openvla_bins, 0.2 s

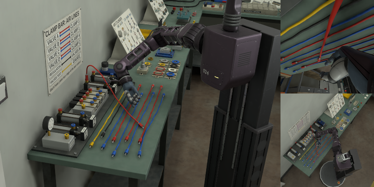R -37 45 1793, 22 51 -84, 35 76 55, 10, tips 12 23 104, 13 55 105, 5 36 62, -8 34 55, -18 33 50. Base. Camera 924, 3 -89 -45

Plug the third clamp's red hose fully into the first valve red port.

129 140 118 135 143 101 32 128 128 128 128 128 128 128 128 128 128 128 128 128 128 128 128 128 128
